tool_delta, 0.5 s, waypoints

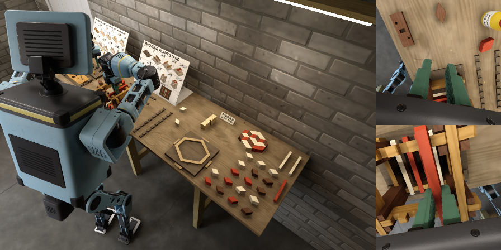R -433 912 1109, 0 100 0, 76 0 -65, 11. L -603 873 1323, 0 100 0, 94 0 35, 22. Base. Camera 1076, 0 74 67, 100 0 0

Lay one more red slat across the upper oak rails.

R500499517500500500489 L500500500 B500500500
